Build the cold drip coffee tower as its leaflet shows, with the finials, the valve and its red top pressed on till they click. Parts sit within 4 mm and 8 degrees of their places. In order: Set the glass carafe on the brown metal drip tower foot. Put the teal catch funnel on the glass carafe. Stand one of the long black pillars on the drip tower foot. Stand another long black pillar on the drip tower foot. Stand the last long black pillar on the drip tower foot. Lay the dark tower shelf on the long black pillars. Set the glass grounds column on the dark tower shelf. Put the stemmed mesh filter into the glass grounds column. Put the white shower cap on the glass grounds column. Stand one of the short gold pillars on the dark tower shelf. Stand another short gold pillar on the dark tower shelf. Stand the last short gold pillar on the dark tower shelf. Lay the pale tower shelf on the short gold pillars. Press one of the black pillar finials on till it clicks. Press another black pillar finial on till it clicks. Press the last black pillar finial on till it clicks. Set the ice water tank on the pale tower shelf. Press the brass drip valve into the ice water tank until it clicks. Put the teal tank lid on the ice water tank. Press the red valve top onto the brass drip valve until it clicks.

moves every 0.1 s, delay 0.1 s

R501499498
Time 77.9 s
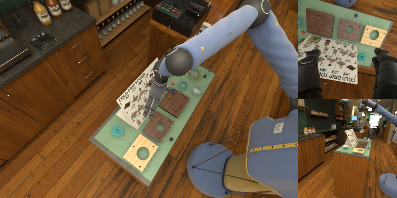C562 R521679343500600500457500410152t500408677i515590678m485590678e615588399

R501497498
R501494499e498498499
R501490499e498493499
R501486498e497488499
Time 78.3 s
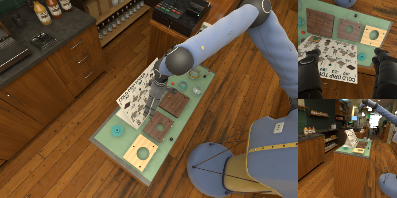C562 R521678343500600500457500410152t500408677i515590678m485590678e615587399

R501482498e497485499
R500478498e498482499
R500474499e498480498
R501472499e499479498
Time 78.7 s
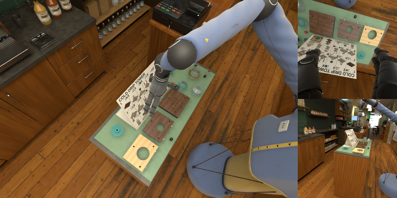C562 R521669343500600500457500410152t500408677i515590678m485590678e615580399

R501476498e498481498
R501478498e498482498
R501480498e497484499
R501480498e497483499
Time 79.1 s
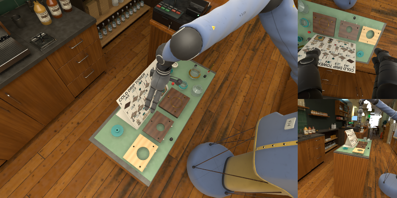C562 R521659343500600500457500410152t500408677i515590678m485590678e615570399

R500479498e498482499
R501479498e498482499
R501479498e498482499
R501479499e497482499
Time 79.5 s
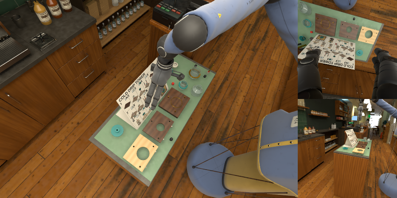C562 R521650343500600500457500410152t500408677i515590678m485590678e615561399

R501478499e497482499
R501478498e498482499
R500478498e498482498
R501480498e497483499
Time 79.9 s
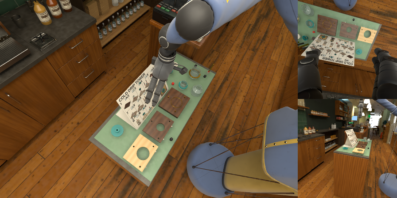C562 R521641343500600500457500410152t500408677i515590678m485590678e615551399

R501480498e497483499
R501478498e498482499
R501478498e498482498
R501479498e498483499
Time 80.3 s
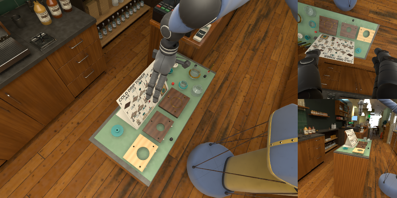C562 R521633343500600500457500410152t500408677i515590678m485590678e615542399

R501480498e497484499
R501480498e497484499
R501480498e497483499
R500478498e498481499
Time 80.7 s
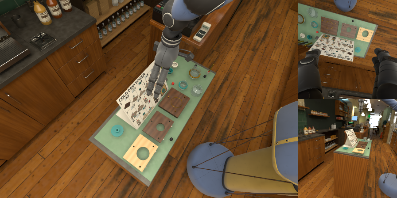C562 R521623343500600500457500410152t500408677i515590678m485590678e615534399

R501478498e498481498
R501479498e498483499
R501483498e497485500
R501488498e496489500
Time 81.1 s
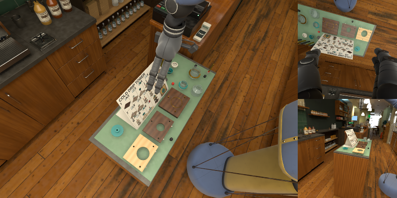C562 R521615343500600500457500410152t500408677i515590678m485590678e615524399

R501492499e497494500
hold
hold
hold
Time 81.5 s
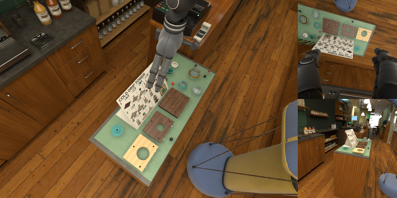C562 R521612343500600500457500410152t500408677i515590678m485590678e615521399

hold
hold
B500501500
B502508497
R500498497 B505519492
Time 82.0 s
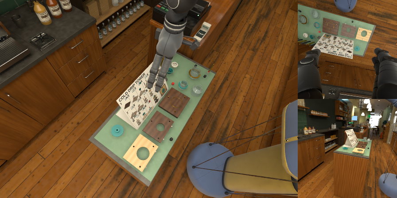C562 R521612343500600499457500410152t500408677i515590678m485590678e615521399

R498499495 B508531487
B510541483
B512550479
B514556477
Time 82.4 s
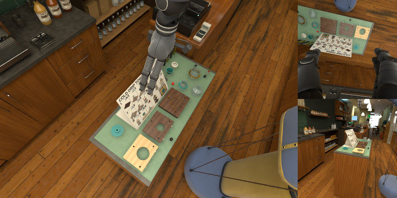C562 R514612339500600500453500412152t500408677i515590678m485590678e610521391

B515560475
B515559475
B515556477
B513550480
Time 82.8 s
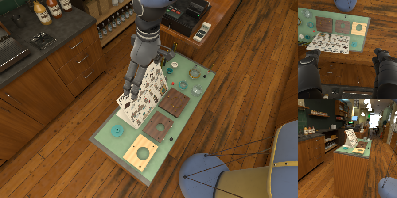C562 R502612333500600500447500416152t500408677i515590678m485590678e603521379

B510543483
B507532487
B505520492
B502508497
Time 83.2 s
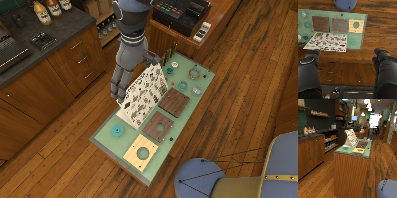C562 R493612329500600500443500418152t500408677i515590678m485590678e596520370

hold
hold
hold
hold
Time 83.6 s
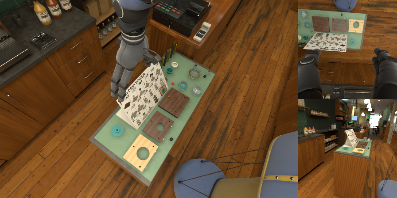C562 R494612331500600499442499418152t500408677i515590678m485590678e595520369

hold
hold
hold
hold
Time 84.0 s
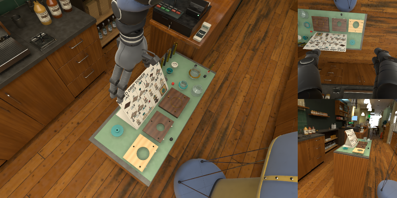C562 R493612330500600500442500418152t500408677i515590678m485590678e595521369

R508501507500497500500e506495503
R515504515500494500500e516487507
R522507524500490500500e526479509
R529509531500487500500e533474510
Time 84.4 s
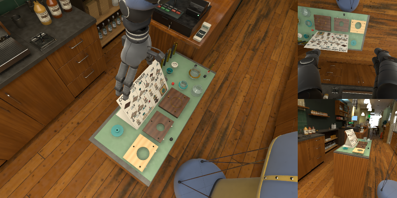C562 R497614335500600500448500415152t500408677i515590678m485590678e599517371

R533509536500486500500e535482519
R534510538500486500500e532495526
R533512539500486500500e531502529
R533511539500485500500e531503528
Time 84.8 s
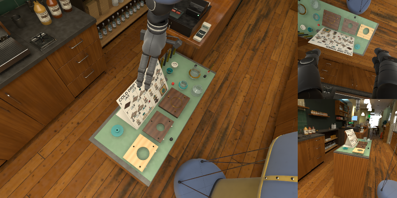C562 R512619352500600500468500405152t500408677i515590678m485590678e615509379

R533510537500485500500e531503525
R533511537500486500500e530509528
R533510537500486500500e530512528
R534510538501485499500
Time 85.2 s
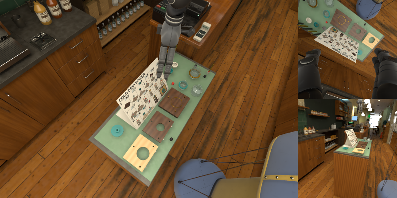C562 R527624369500600499490499400152t500408677i515590678m485590678e631510391

R534510538501485499500
R533510538501486500500
R534511538500486500500e532506518
R534511537500486499500e531505515
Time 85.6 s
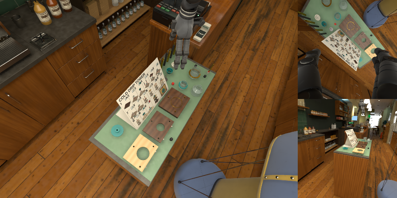C562 R543630387499600500513500401152t500408677i515590678m485590678e647514401

R534510538501485500500e531509517
R533510537501485500500e532521523
R533511538501486499500e531523522
R533512539501486499500e531517517
